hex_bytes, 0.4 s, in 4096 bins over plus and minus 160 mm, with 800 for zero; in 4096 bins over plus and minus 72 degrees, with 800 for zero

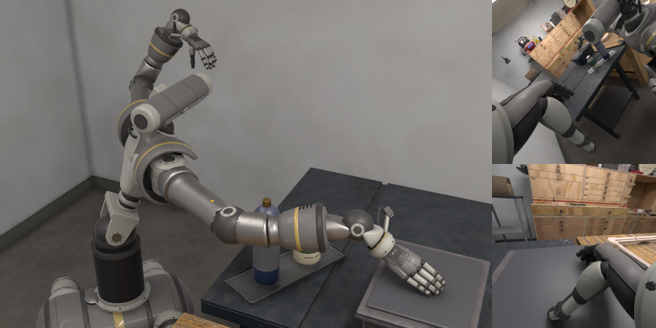R 412 873 1136, 57 78 26, 52 -10 -85, 81, tips 17 -17 100, 18 96 100, 3 97 101, -9 99 97, -23 95 80. L -175 670 2129, 14 98 -16, -64 21 74, 81, tips 13 10 103, 18 -89 104, 3 -90 105, -11 -90 102, -24 -88 86. Camera 1049, 0 45 89, 100 1 0

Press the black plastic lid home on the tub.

7EF7D37E880080080000080080080080180F7FF800800800800800800800800800800800800800800800000800800800800800800800800800800800800800800800
